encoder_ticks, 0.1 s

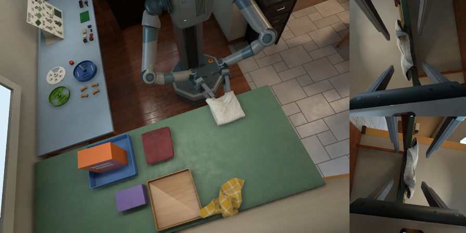R joints 47 30 -107 106 -55 -77 22, 608 -52 5, 96 27 0, 0 0 100, 97. L joints 62 24 -129 106 -46 -92 33, 611 63 7, 97 -25 -1, -1 0 -100, 99. Torso joints 689. Base. Camera 1191 -297 1244, -40 -3 -91, 28 95 -16
2583,2389,826,3251,1419,1168,2295,97,2750,2321,585,3258,1529,1002,2427,99,689,0,0,2048

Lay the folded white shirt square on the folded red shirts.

2585,2386,828,3245,1422,1172,2297,93,2744,2324,597,3253,1525,1013,2423,93,689,0,0,2048
